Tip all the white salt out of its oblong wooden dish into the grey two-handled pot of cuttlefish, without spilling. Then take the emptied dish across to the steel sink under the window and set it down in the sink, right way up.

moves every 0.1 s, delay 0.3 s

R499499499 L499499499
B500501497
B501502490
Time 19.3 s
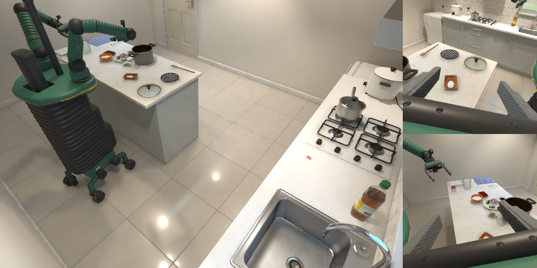C543 R346661695443531576574481564110e316619615 L236688766589538476470511405110e175623715

B502504480
B503506469
B504507459
B505509451
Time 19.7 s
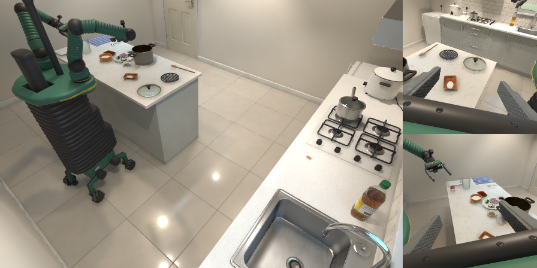C543 R347662693444531577576481563110e315619614 L238688767589538474468511406110e176623716

B506511443
B506512436
R498498500 B507512431
B508513427
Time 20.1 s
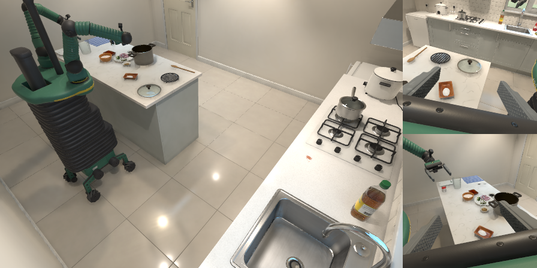C543 R351662681455531584584481552110e309619607 L253688768584538462455511411110e183623726

B508514424
B507514423
B508514423
B508514424
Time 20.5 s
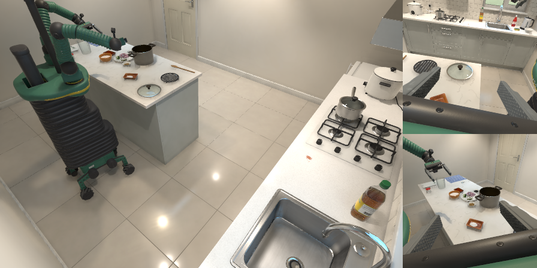C543 R353661660475531592593481532110e297619598 L277688767574538445437511423110e198623740

B507513427
B507512432
B507511438
B506510444
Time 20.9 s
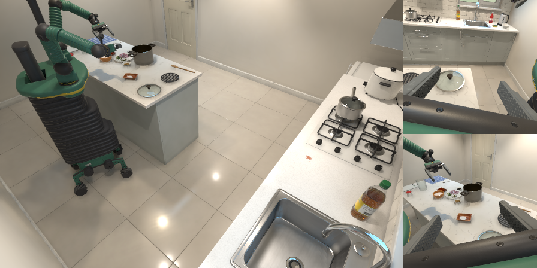C543 R350661638497531595598481509110e281619590 L301688760559538429421511440110e219623752

L499498499 B504509452
B503508461
B503506470
B502503480
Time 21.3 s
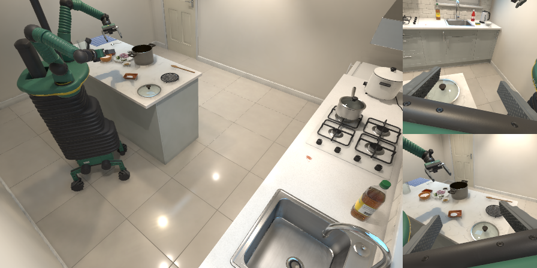C543 R345662621515531594598481491110e267619587 L319688750544538419411511456110e238623758

B501501491
hold
hold
hold
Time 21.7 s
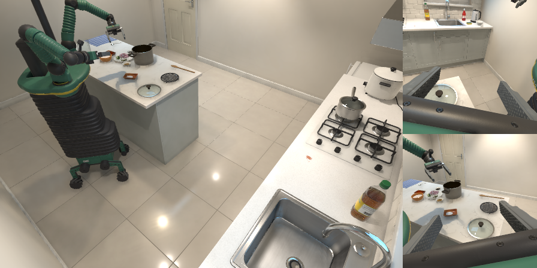C543 R341661614522532592597481483110e259619587 L326688745538538416408511463110e247623759

hold
hold
L496509505501497502500
L493520510503493505500
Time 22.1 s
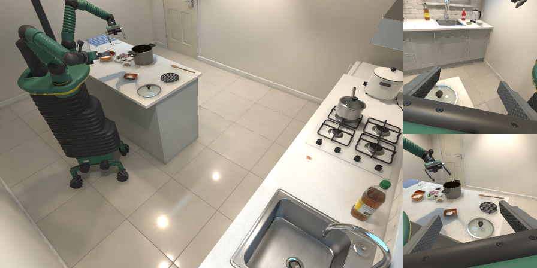C543 R341662614522531592597481483110e259619587 L326688744538538416408511463110e248623759

L490529515505489508500
L489535518506487509500
L489539518506486509500
L490539517506485510500
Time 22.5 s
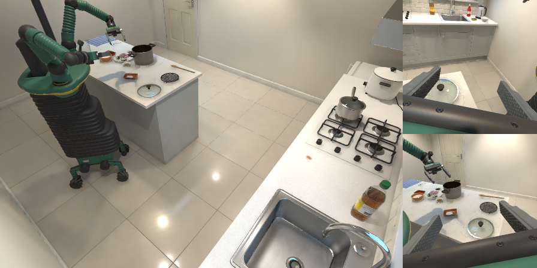C543 R341662614522531592597481483110e259619587 L325694747542542420410507457110e247623759

L491539517506485511500
L492539516507486510500
L494538515507486510500
L495537514507485510500
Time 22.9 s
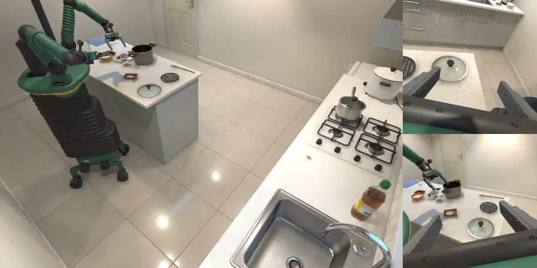C543 R341661614522531592597481483110e259619587 L321711755551555433421499439110e245622758

L496537513507485511500
L496537512506486511500
L498537511506486510500
L499537510507485510500
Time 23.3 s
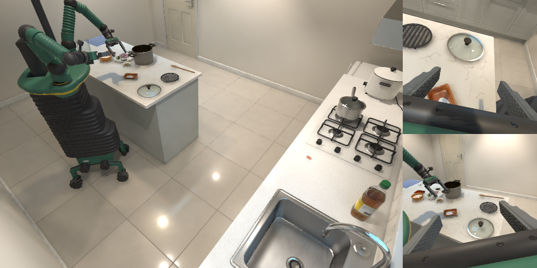C543 R341661614522531592597481483110e259619587 L319730762554569452438494422110e247623759

L500536509507485510500
L501535508507485510500e511509509
L502535507507485510500
L503535506506486510500
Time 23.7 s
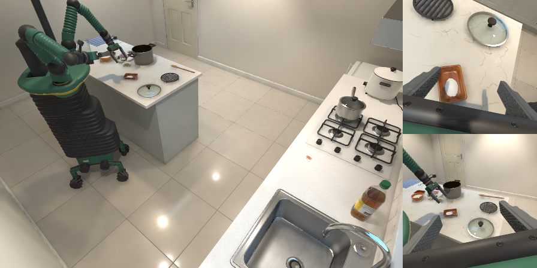C543 R341662614522532592597481483110e259619587 L319745766552579468455493411110e250625761

L505533504506486510500
L506531503506487509500
L505526502505491506500
L505519501503495503500
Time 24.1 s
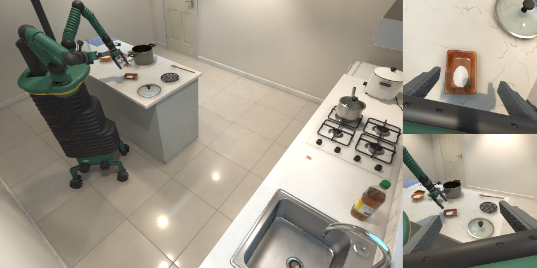C543 R341662614522531592597481483110e259619587 L320763769543589487478497402110e258632767

L503509501
hold
hold
hold
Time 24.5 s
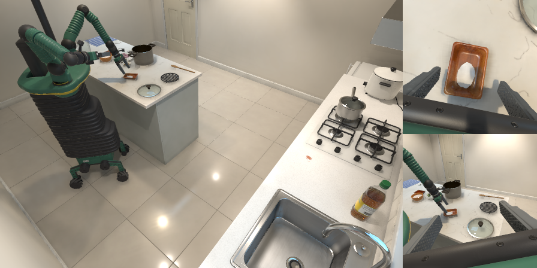C543 R341662614522531592597481483110e259619587 L322772769538592495487500401110e258640775

L499499500
L499499500
L500504501500499500500
L501512502500497500500
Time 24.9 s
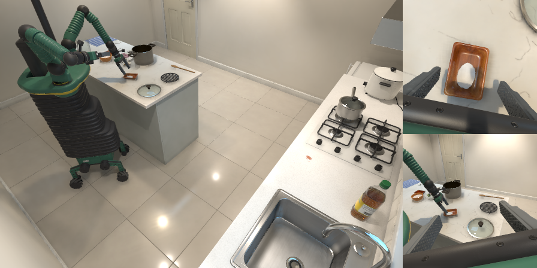C543 R341662614522531592597481483110e259619587 L323772769538592495487500401110e258641776

L504518502500497500500
L506520502500498500500
L506519502
L505516500
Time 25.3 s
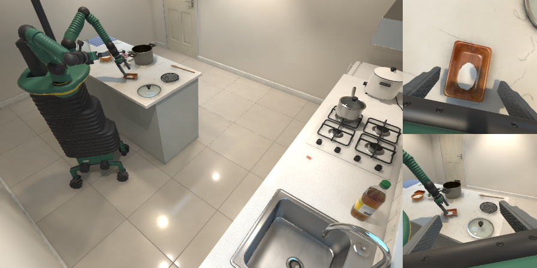C543 R341662614522531592597481483110e259619587 L324777770538592496490500400110e256648782

L505512499
L504510499
L502507500
hold
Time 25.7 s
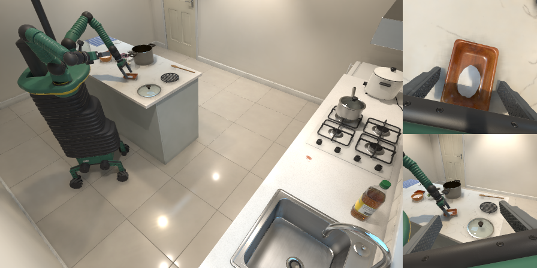C543 R341662614522532592597481483110e259619587 L326784770538593496491500400110e258655786

L500499500
hold
L499498499500500500465
hold
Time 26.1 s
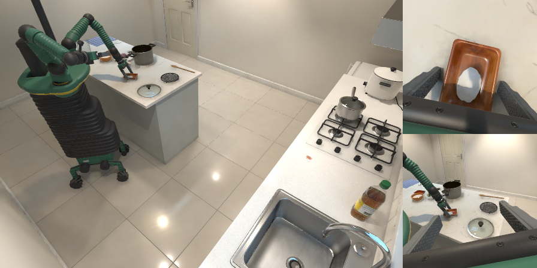C543 R341661614522531592597481483110e259619587 L327787770538593497491500400110e259660787

L499499500
hold
hold
hold
L499494500
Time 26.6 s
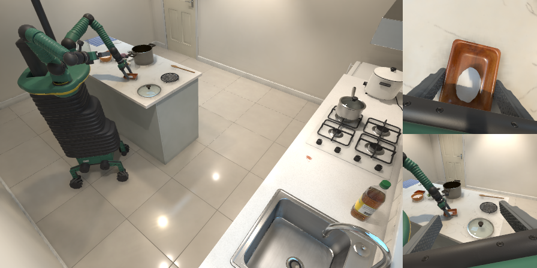C543 R341661614522531592597481483110e259619587 L327787770538593496491500400088e259660787

L499485500
L500476500
L499471499
L499475499
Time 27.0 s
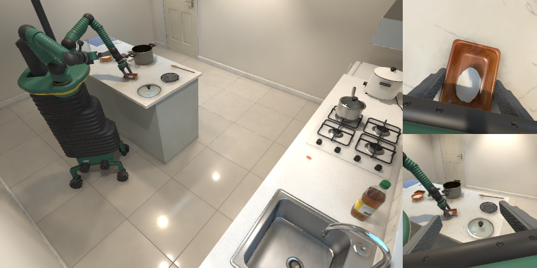C543 R341662614522531592597481483110e259619587 L327786770538593497491500400088e259659787

L499487499
hold
hold
hold
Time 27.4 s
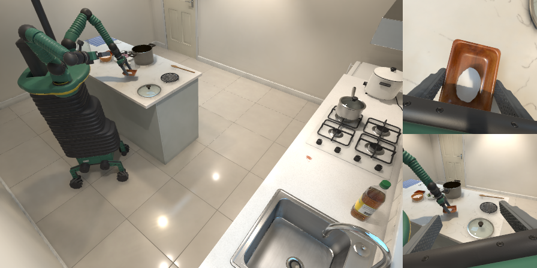C543 R341661614522531592597481483110e259619587 L327776770538592497491500400088e261646779

hold
hold
L497498499
hold
